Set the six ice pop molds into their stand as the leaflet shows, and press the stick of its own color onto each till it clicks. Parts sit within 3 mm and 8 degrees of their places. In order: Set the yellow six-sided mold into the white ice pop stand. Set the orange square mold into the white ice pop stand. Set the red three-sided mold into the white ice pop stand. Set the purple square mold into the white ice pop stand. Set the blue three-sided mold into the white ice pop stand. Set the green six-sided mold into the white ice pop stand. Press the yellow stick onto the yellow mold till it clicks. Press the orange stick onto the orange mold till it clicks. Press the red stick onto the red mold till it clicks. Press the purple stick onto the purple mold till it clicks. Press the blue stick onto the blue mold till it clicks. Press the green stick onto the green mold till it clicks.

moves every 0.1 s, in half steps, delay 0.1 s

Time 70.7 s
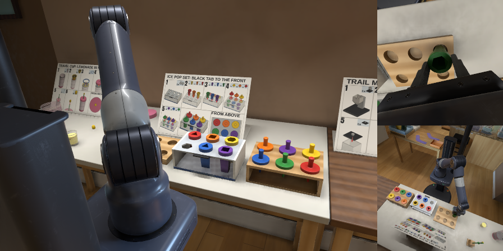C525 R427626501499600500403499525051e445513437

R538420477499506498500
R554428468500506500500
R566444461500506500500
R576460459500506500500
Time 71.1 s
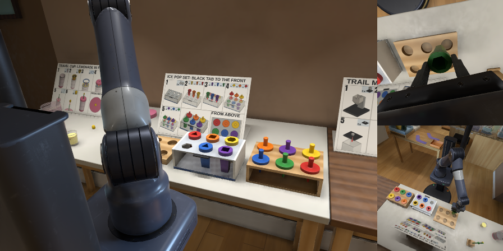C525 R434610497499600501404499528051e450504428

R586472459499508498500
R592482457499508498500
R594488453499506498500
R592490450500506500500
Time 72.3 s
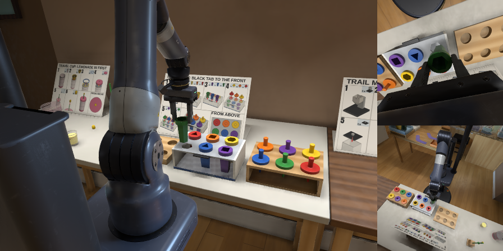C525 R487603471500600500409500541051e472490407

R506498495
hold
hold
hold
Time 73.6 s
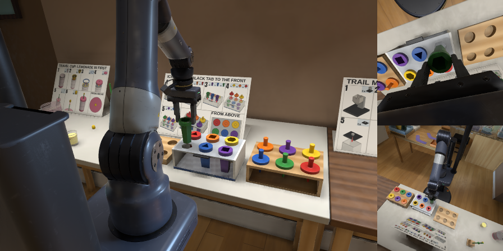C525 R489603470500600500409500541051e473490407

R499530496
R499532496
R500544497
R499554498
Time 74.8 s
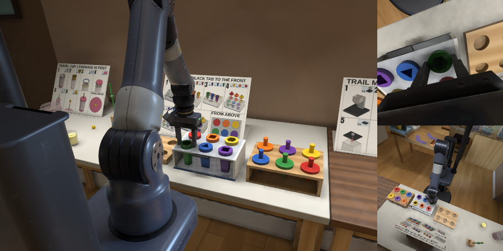C525 R489627469500600501409500542051e476499422

R500502497498500501515
hold
hold
hold
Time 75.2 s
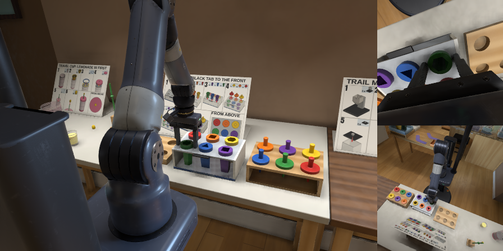C525 R489627469499600500409499542065e477499422

R502494499
R508470497
R518448494502500499476
R552450487
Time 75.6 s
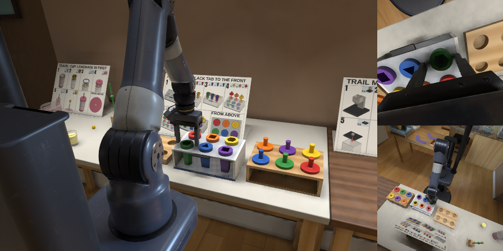C525 R490623469499600500409499542066e477498420

R586466479
R606482479
R610494481
R609502479
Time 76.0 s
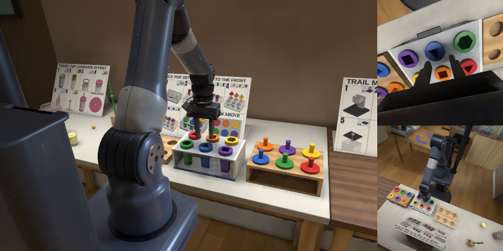C525 R508617465499600501409499542042e482495414

R609502477
R607502476
R607500476
R608500478
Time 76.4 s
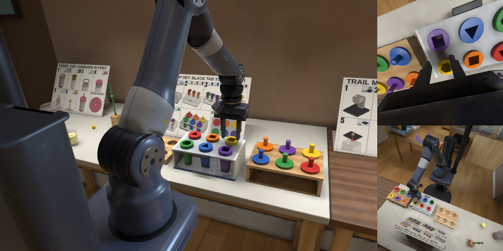C525 R532617461499600501409499542042e494498413

R608498478
R611498478
R611500478
R609500480
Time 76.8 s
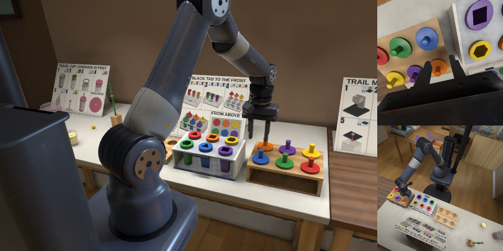C525 R555617456499600501409499542042e506504412

R607498481
R609496479
R608498475
R599498477499498498500
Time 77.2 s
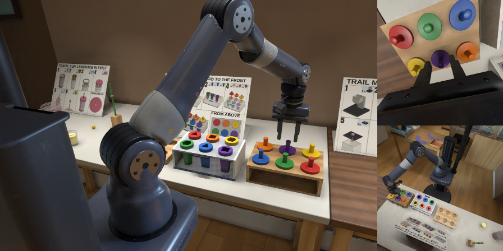C525 R579617452499600501409499542042e518513411

R586498482
R565500490
R542502494
R519500496
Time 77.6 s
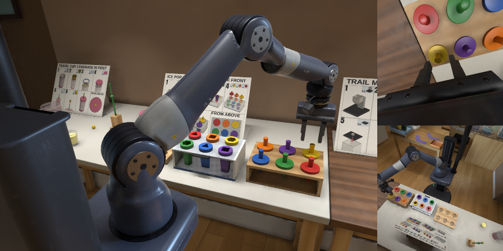C525 R596617449499600500409499541042e529523410

R505498496
hold
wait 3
R497498500
R496498501
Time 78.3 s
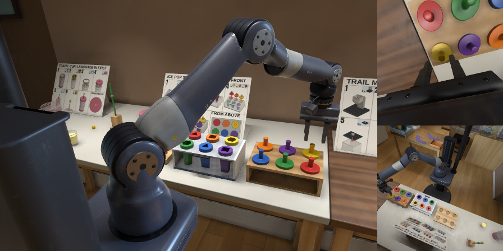C525 R598617448500600500409500541042e530525410

hold
hold
hold
R497522500
R496546501
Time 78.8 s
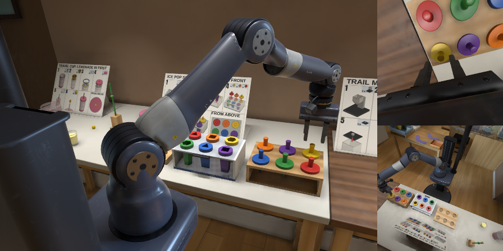C525 R597617449500600500409500541042e530525410

R497552500
R500538497
R500520497
R499506498
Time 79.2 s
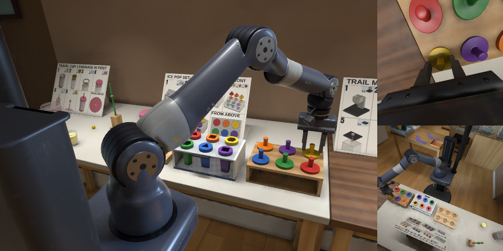C525 R597627449500600500409500541042e532529411

hold
R499498498500500500465
R499498498
hold
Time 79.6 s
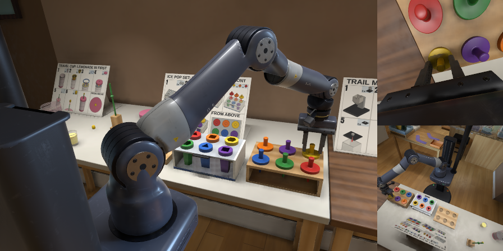C525 R597627449500600500409500541035e532530411

hold
hold
hold
hold
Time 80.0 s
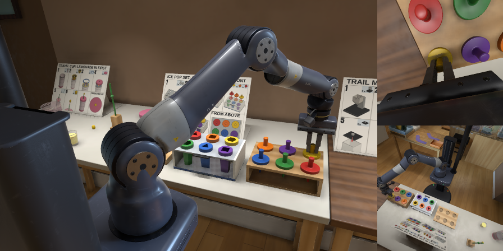C525 R597628449500600500409500541015e532530411

hold
R497470500
R497438500
R497410500
R492400503
R463408514
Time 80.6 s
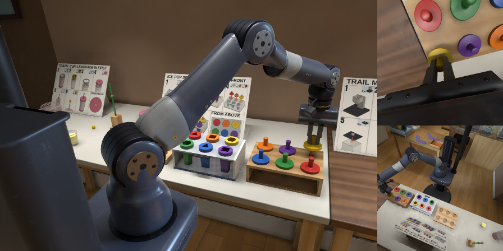C525 R597616449500600500409500541015e530524410

R429430525
R402454529
R395474530
R390488533
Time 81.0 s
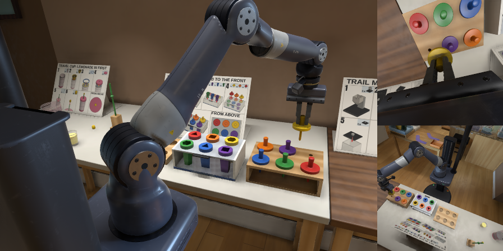C525 R584601454500600500409500541015e519512409

R389496534
R392500532
R397502529
R398504530
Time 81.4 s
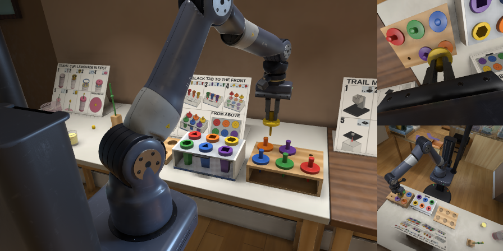C525 R561600461500600500409500541015e505503410

R396506531
R405510530
R417516526
R446520517501500502500
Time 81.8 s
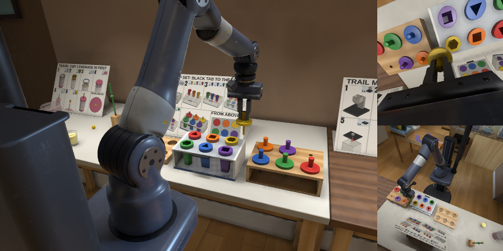C525 R539602468500600500409501541015e495498412

R468518511
R487510502
hold
hold
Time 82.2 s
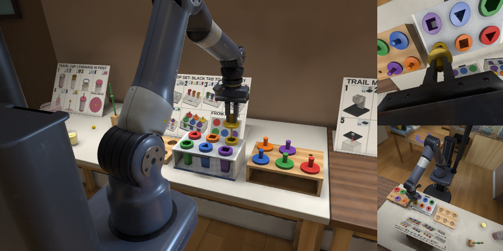C525 R531605471500600500409500541015e492498413

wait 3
R502500499
hold
hold
R500498497
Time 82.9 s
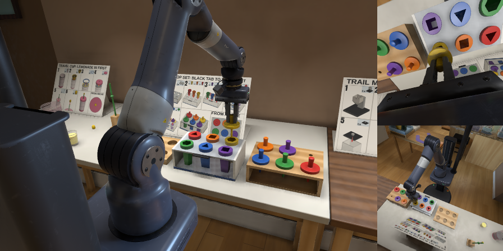C525 R531605471500600500409500541015e492498413

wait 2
R499518496503500498500
R499536496508500497500
R500546497508500497500
R503544498508500497500
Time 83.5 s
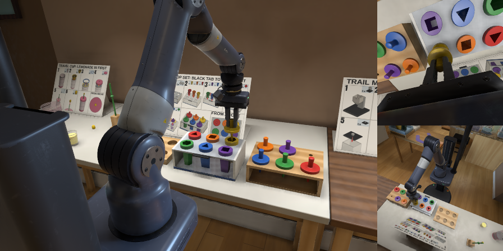C525 R531611470501600503409500541015e493499414

R502538499508500497500
R499528498508500497500
R498514497
hold
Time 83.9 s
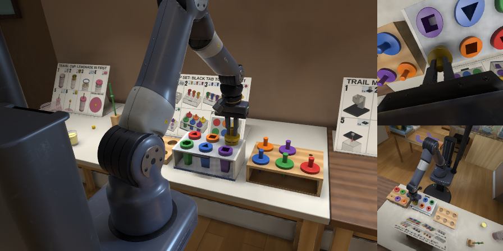C525 R531618470503600508409500541015e495501416

hold
R496504498
R494506499
R497506500
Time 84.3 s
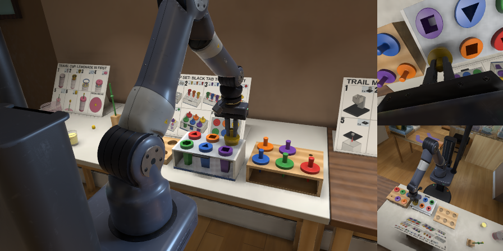C525 R531619470503600508409500541015e495501416

R501502502
R502500503
R500502503
R498504501
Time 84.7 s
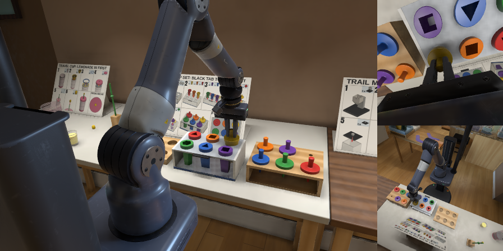C525 R531620471503600508409500541015e495501417

R500506500498500501500
R500506500494500502500
R500506500492500503500
R500506497491500504500
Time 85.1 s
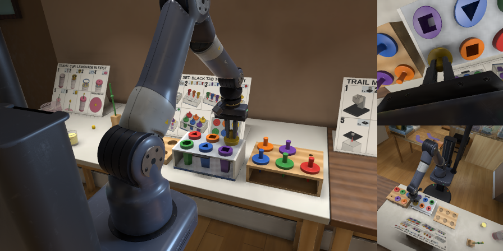C525 R531621471502600505409500541015e496503418

R500508497492500503500
R500506497495500504500
R498506497498500501500
hold
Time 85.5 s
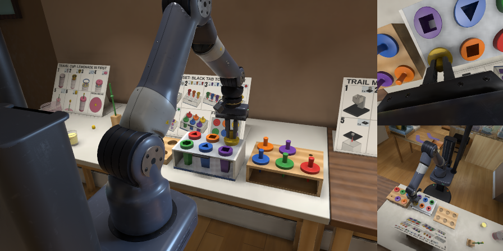C525 R531621471500600500409500541015e497504420

hold
R500506497500500500527
hold
hold
